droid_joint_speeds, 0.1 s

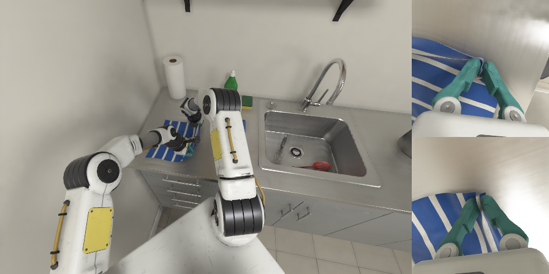R joints 29 57 18 81 -53 38 -112, 553 -382 950, 15 -33 -93, -75 -65 11, 2. L joints -24 65 29 70 -3 38 -103, 423 -246 957, -11 -42 -90, -66 71 -26, 2. Torso joints 762. Camera 6 -46 1657, 51 -35 -79, -57 -82 0

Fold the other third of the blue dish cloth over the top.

[0.00, 0.00, 0.00, 0.00, 0.00, 0.00, 0.00, 0.93, 0.00, 0.00, 0.00, 0.00, 0.00, 0.00, 0.00, 0.97, 0.000]
